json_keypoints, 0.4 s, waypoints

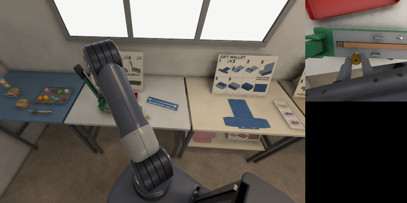R 541 -195 856, 1 -1 -100, -76 -65 0, 24. Base. Camera -12 91 1551, 39 -51 -77, -80 -60 0
{"arm": {"points": [539.8, -194.6, 976.2, 557.4, -180.8, 856.3, 523.6, -209.6, 856.2]}, "base": [0.0, 0.0, 0.000]}

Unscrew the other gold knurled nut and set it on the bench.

{"arm": {"points": [556.5, -153.5, 978.1, 572.7, -149.4, 858.1, 540.3, -157.4, 858.1]}}
